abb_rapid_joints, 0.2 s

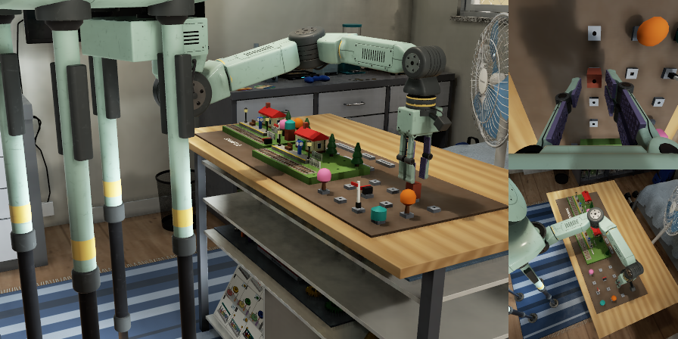R joints 12 104 92 91 76 88 6, 513 -468 77, 0 0 -100, -95 32 0, 36. Torso joints 618. Base. Camera -673 -1133 478, 68 67 -29, 70 -71 0
MoveAbsJ [12.3,104.4,91.7,91.0,75.7,88.0,6.1], vmax, fine, tool0;
g_MoveTo 36.1;
Set_torso [618.4];
Set_base [0.0,0.0,0.0];

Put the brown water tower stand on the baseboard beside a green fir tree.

MoveAbsJ [12.1,103.6,92.5,91.8,76.6,87.0,5.7], vmax, fine, tool0;
Set_base [0.0,0.2,0.0];
